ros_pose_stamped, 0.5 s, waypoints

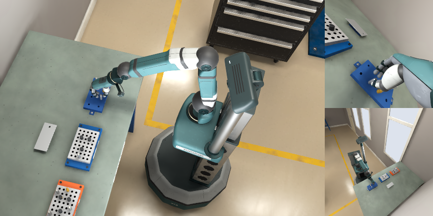R 534 135 930, 1 0 -100, 97 24 1, 16, tips 15 31 125, 24 63 126, 7 63 125. Base. Camera 111 931 2451, 7 -48 -87, -94 -33 10
pose: {position: {x: 0.5341, y: 0.1354, z: 0.9296}, orientation: {x: 0.615, y: 0.789, z: 0.003, w: 0.002}}
gripper: {position: 0.0163}
thumb: {thumb_x: 0.0152, thumb_y: 0.0313, thumb_z: 0.1245}
index: {index_x: 0.0243, index_y: 0.0626, index_z: 0.1255}
middle: {middle_x: 0.0068, middle_y: 0.0626, middle_z: 0.1252}
base: {forward: 0.0000, left: 0.0000, turn_left: 0.000}

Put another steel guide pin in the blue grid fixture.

pose: {position: {x: 0.5353, y: 0.1311, z: 0.9135}, orientation: {x: 0.618, y: 0.786, z: 0.003, w: 0.002}}
gripper: {position: 0.0162}
thumb: {thumb_x: 0.0151, thumb_y: 0.0314, thumb_z: 0.1245}
index: {index_x: 0.0244, index_y: 0.0629, index_z: 0.1256}
middle: {middle_x: 0.0066, middle_y: 0.0626, middle_z: 0.1253}
